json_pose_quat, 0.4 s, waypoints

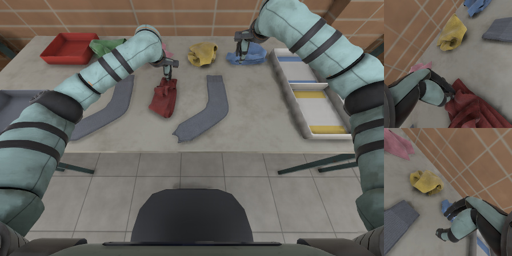R 672 -187 121, 0 0 -100, 100 0 0, 31, tips 13 18 104, 18 61 105, 3 61 105. L 649 104 35, -14 2 -99, -98 12 14, 0, tips 11 -38 102, 18 -44 105, 3 -44 104. Base. Head 0 49. Camera 195 0 445, 45 0 -89, 0 -100 0
{"right": {"position": [0.672, -0.187, 0.121], "rotation": [0.002, -0.706, -0.709, 0.000], "gripper": 0.031, "thumb": [0.013, 0.018, 0.104], "index": [0.018, 0.061, 0.105], "middle": [0.003, 0.061, 0.105]}, "left": {"position": [0.649, 0.104, 0.035], "rotation": [0.046, 0.662, -0.747, -0.051], "gripper": 0.000, "thumb": [0.011, -0.038, 0.102], "index": [0.018, -0.044, 0.105], "middle": [0.003, -0.044, 0.104]}, "base": [0.000, 0.000, 0.000], "head": [0.000, 0.849]}

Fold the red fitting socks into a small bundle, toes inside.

{"left": {"position": [0.645, 0.105, 0.053], "rotation": [0.047, 0.662, -0.747, -0.051], "thumb": [0.016, -0.061, 0.089], "index": [0.016, -0.025, 0.095], "middle": [0.004, -0.037, 0.100]}}
